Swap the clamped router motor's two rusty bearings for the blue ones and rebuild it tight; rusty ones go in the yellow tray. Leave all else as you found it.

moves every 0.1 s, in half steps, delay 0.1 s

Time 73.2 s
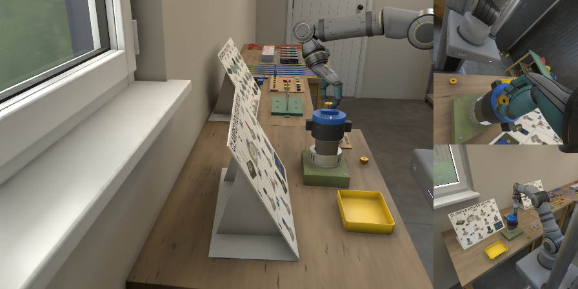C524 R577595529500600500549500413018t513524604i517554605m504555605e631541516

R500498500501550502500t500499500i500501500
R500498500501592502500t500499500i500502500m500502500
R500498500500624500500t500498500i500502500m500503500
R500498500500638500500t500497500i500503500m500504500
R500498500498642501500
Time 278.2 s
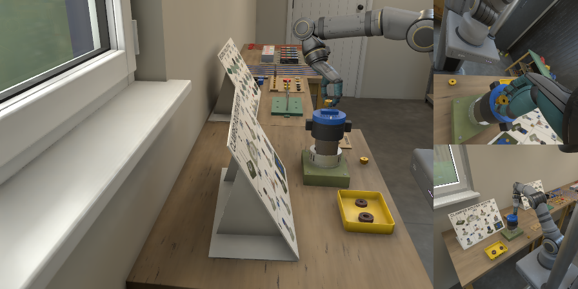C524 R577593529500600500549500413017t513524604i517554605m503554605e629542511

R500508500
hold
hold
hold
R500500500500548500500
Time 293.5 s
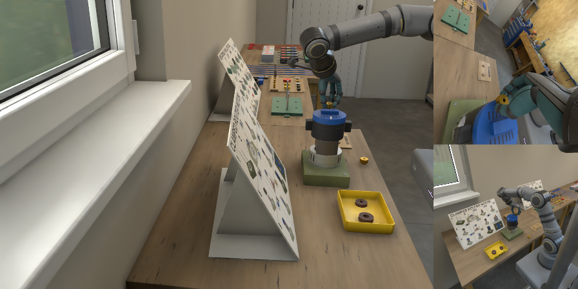C524 R576595529500600500577500564017t513525604i518555605m503554605e635537508

hold
R500498500500496500500t501507499i500496499m500497499
R500498500500484500500t500501500i501500500m499500500
R500498500501446502500t500500499i500501500m500501500
R500500500498402501500t500499499i500502500m500502500
R500498500500372500500t500498500i500502500m501502500
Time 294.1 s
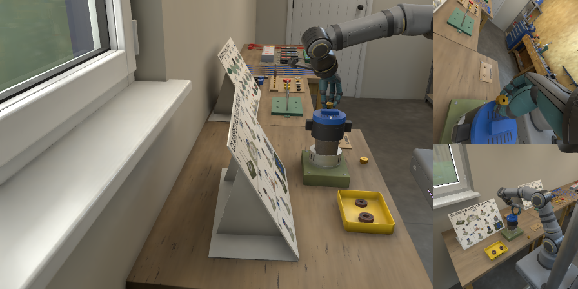C524 R576595529500600500570500572020t513523604i518556605m502555606e637536508

R499498498500360500500t500498500i500502500m500503500
R499498498501356502500t500497500i500503500m500503500
R502500499500356500500i500501500m500504500
R502500499500358500500i500501500
R502500499500362500500t500499500
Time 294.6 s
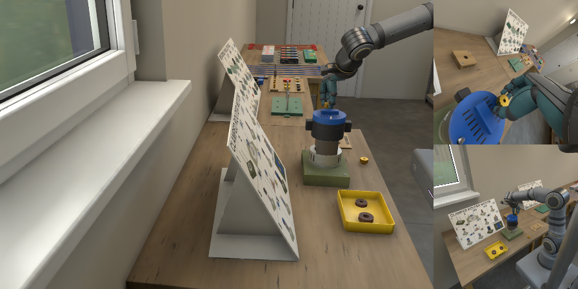C524 R576595528500600499476501597027t513520604i518559605m503559606e661527503

R500498500501374502500i500501500
R498496501501384504500
R498496504500392503500
R498498504501396502500m501500499
R498498504501398502500
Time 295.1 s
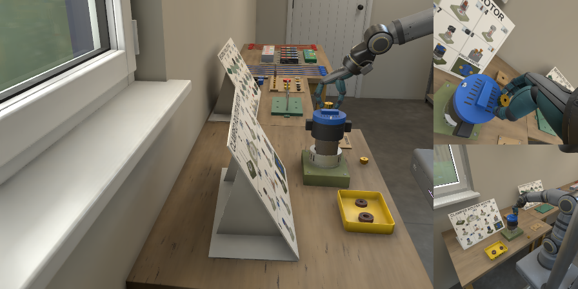C524 R577595527501600499408501538029t513519604i518560605m503561606e675527502

R498500501501392502500
R500500503500382500500
R498498501498370501500
R497496502500362503500
R497496502498356504500
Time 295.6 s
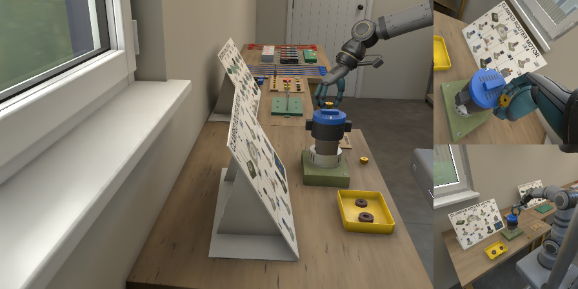C524 R577595528502600500406502467029t513519604i518560605m504561605e665527507

R497500502500354503500
R498502501497354500500
R501502502499356498500
R502502503499370498500e411556513
R503500500497414500500m500500501
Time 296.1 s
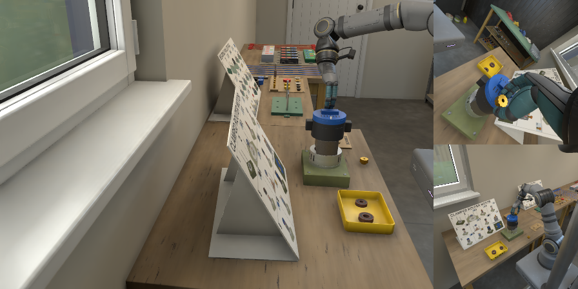C524 R576595528500600501495501400029t513519604i518560605m504560605e638535510

R502500499499458498500
hold
hold
hold
R500500500500502500500t500503500i500497500m500497500
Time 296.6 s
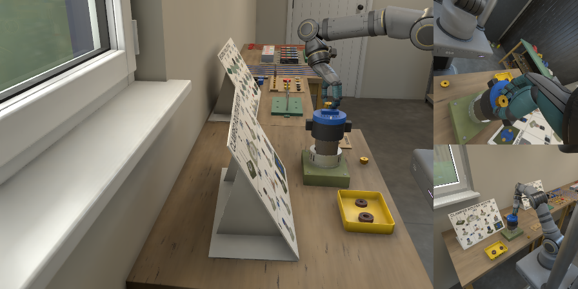C524 R577595528500600500533500405029t513519604i518560605m504559605e630540510

R500500500500504500500t500504500i500496500m500495500
Ri500495500
R500500503500506500500t499498500i500495500m500495500
R500498500500508500500i500495500m500495500
R500498500500518500500t500499500i500499500m499500500
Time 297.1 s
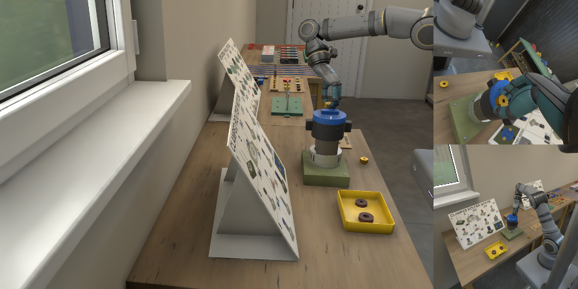C524 R577595528500600500530500405022t513520604i518555605m504554606e631540510

R500500500500556500500t501508499i500496499m500498499
R500500503500598500500t501516497i499492497m500496498
R500500500500628500500t502520494i499488495m500494497
R500498500500640500500t501512497i499492497m500496498
R500498500498642501500t502512497m501495498
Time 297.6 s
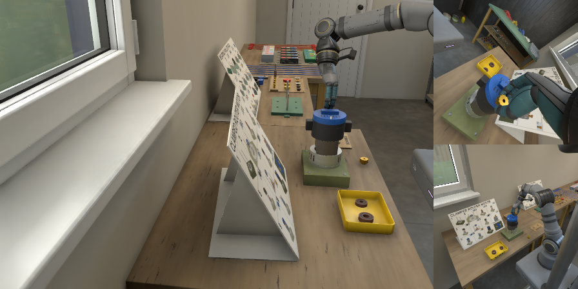C524 R577595528500600501472501404017t512523604i518553605m503553605e640534509

R500498500498642501500t502514496i499491497m501495498
R500500500500640500500t503516495i500489497
R498500501500636500500t503517494i500489496m500494497
R498498501501626502500i499488496m500493497
R497498500502616503500t504515495m500492497
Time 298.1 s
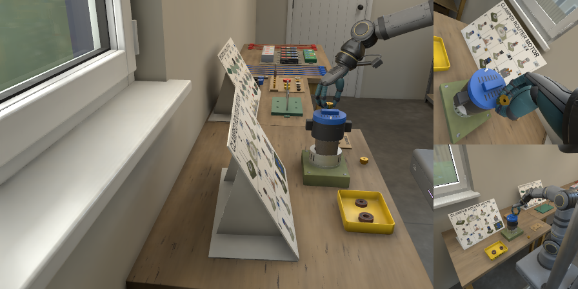C524 R577595528502600500403502477017t511524603i519553605m503554605e667527507

R497498500502608503500
R498498501501606502500
R498498501501606502500
R498498501502614499500
R498498501502624499500
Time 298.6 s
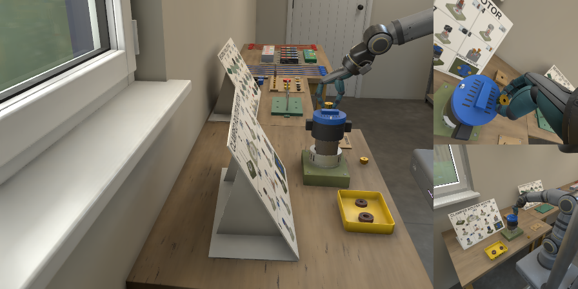C524 R576595528500600499416501555017t512525603i518554605m503554605e674527502

R497498502502636499500
R500498503504642499500
R500498503503644498500
R500498503503644498500
R500498503502644499500
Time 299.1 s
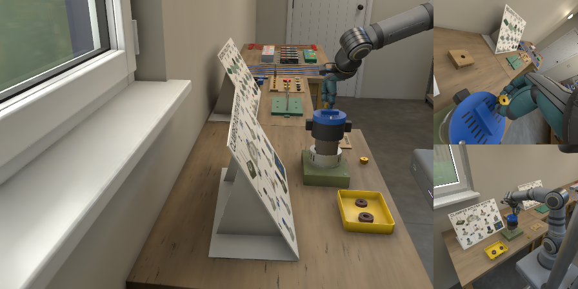C524 R576595528499600499502501600017t513524603i518554605m503553605e657528503

R500498503502644499500
R500498500500618497500
R500498500500572497500
hold
R500498500
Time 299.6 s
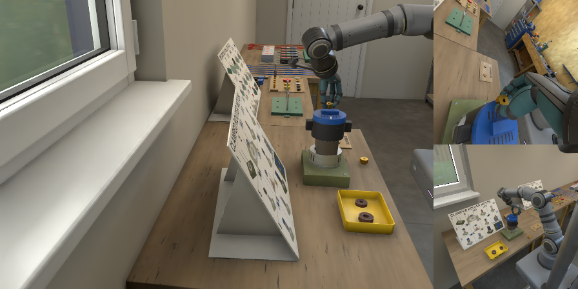C524 R576595529499600500576500565017t513524604i517554605m503553605e636536508

hold
hold
R500498500499496498500t501508498i500493498m501497499
R500498500500486500500t499500500i500500501m500499500
R500498500500446500500t500499500i500501500m500501500
R497500500500402500500t500499500i500501500m500502500
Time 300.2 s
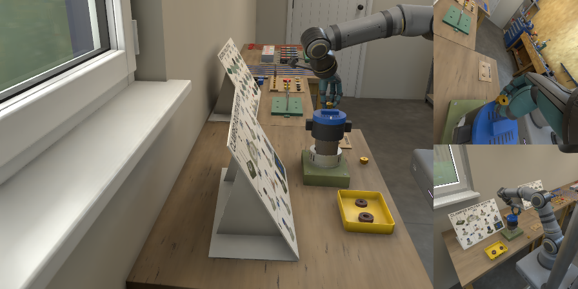C524 R576595529500600500575500566019t513523604i518555606m503554605e636536508

R499498498500372500500t500498499i500502499m500502499
R499498498500360500500t500497500i500502500m500502500
R502498499500358500500t500497500i500503500m500503500
R500500500500356500500m500503500
R502500499500358500500m500503500
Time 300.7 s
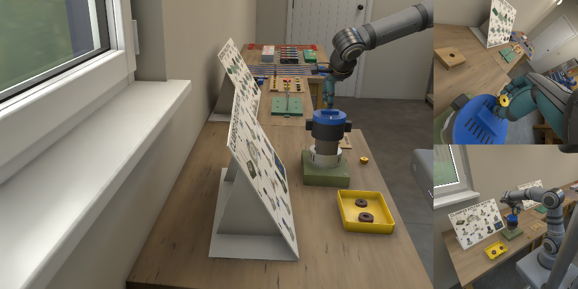C524 R576595528500600499498501600025t513520604i518558605m503557605e655528504

R500498500501362502500
R500498500501374502500t500499501i500501500m501501500
R498496501500384503500
R497498502500392503500
R498498504501396502500
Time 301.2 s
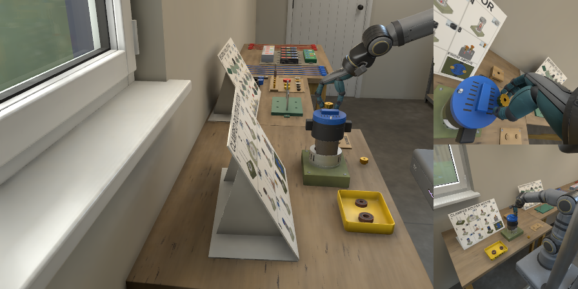C524 R577595527501600499415501552030t513518604i518560606m503560605e674527501

R498498504501398502500
R500498503501392502500
R498500501498382501500
R498498501500370503500
R497498502500362503500
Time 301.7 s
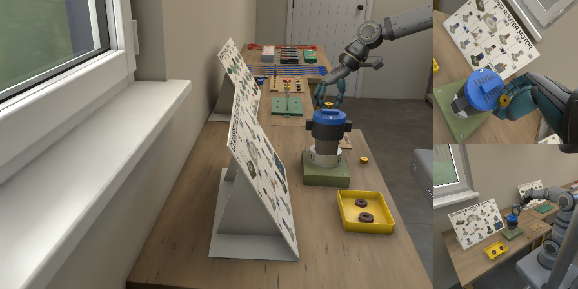C524 R577595528502600500403502476030t513518605i518560606m504560605e670527507

R497498502500356503500
R498500501498354501500
R500500503498354501500
R501500502497356500500
R502500503499370498500e409554514
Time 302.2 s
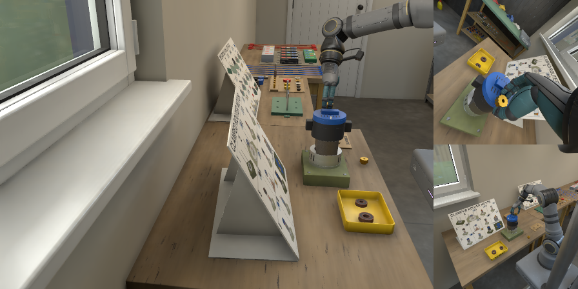C524 R576595528500600501474501404030t513518605i518560606m504560605e642533508

R501502502499414498500
R502502499499458498500
Rm500501501
hold
R500500500m500502501
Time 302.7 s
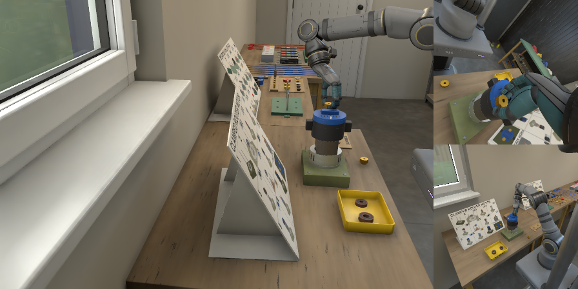C524 R577595528500600500532500405029t513518605i518560606m504559605e630540510

Rt500504500i500495500m500497501
R500500500500502500500t500505500i500494500m500496500
R500500500500504500500t500505500i500494500m500495500
Rt499502500i500494500m500494500
R500498500500506500500t499500500i500494500m500495500
R498500501500508500500t500506499i500496499m500499499
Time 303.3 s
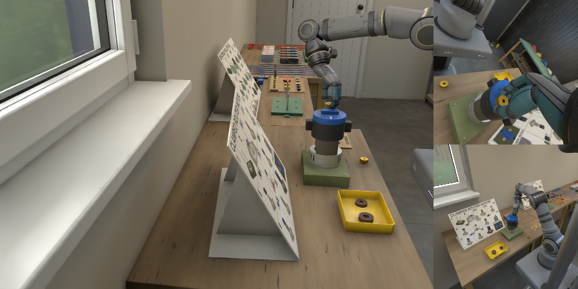C524 R577595528500600500531500405021t513521605i518554606m504554606e631540510

R500500503500524500500t501515496i499492497m500497498
R500500503500564500500t502522493i499488495m500495497
R500500500503606500500t502521493i499487495m500494497
R499498498500632500500t502521493i499485495m500493497
R499498498500640500500
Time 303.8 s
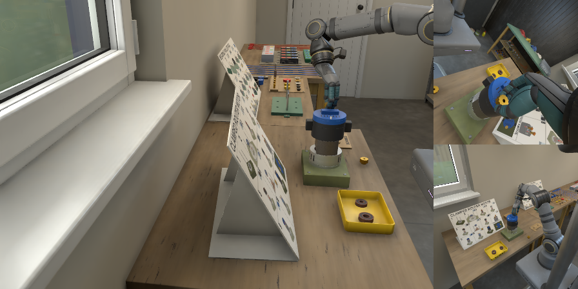C524 R577595528500600500499500400017t513523604i518553606m503553605e636536509

R500498500498642501500t503521493i499486495
R500500500500642500500
R498500501500640500500
R498500501500634500500
R498498501500624503500
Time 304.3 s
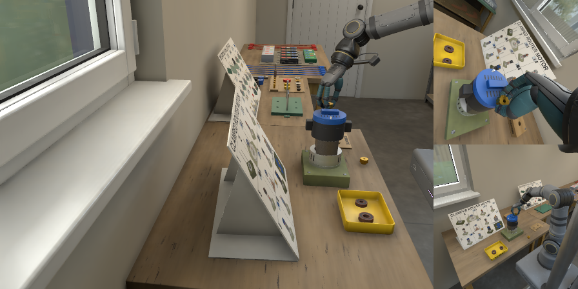C524 R577595528501600500412501452017t511524604i518553606m503554605e663527507

R498498501502612503500
R498498501502606503500
R498498501503604500500
R498500501500604500500
R498500501502612499500t506519493i498485494m501491497
